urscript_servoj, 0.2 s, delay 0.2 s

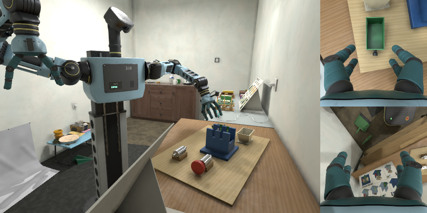R joints 24 109 6 114 -60 109 116, 330 -383 356, 0 0 -100, 0 100 0, 112, tips 19 -66 131, 19 66 131, -19 66 131, -19 -66 131. L joints 80 120 -98 129 -107 44 -73, 369 474 98, 50 2 -86, 4 -100 0, 79, tips 19 48 131, 19 -48 131, -19 -48 131, -19 47 131. Torso joints 678. Base. Camera 1002 -423 416, -77 59 -24, 61 79 0
servoj([0.4208, 1.9008, 0.1070, 1.9936, -1.0423, 1.9054, 2.0315]) # right
rq_move(0) # right
set_thumb([0.019, -0.066, 0.131]) # right
set_index([0.019, 0.066, 0.131]) # right
set_middle([-0.019, 0.066, 0.131]) # right
set_ring([-0.019, -0.066, 0.131]) # right
servoj([1.3880, 2.0860, -1.7102, 2.2559, -1.8591, 0.7689, -1.2662]) # left
rq_move(75) # left
set_thumb([0.019, 0.048, 0.131]) # left
set_index([0.019, -0.048, 0.131]) # left
set_middle([-0.019, -0.048, 0.131]) # left
set_ring([-0.019, 0.047, 0.131]) # left
set_torso([0.678])
set_base([0.000, 0.000, 0.0000])

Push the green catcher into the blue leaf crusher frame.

servoj([0.4187, 1.9016, 0.1081, 1.9933, -1.0419, 1.9045, 2.0314]) # right
servoj([1.3779, 2.0242, -1.7489, 2.2219, -1.9239, 0.7355, -1.1968]) # left
set_thumb([0.019, 0.047, 0.131]) # left
set_ring([-0.019, 0.048, 0.131]) # left
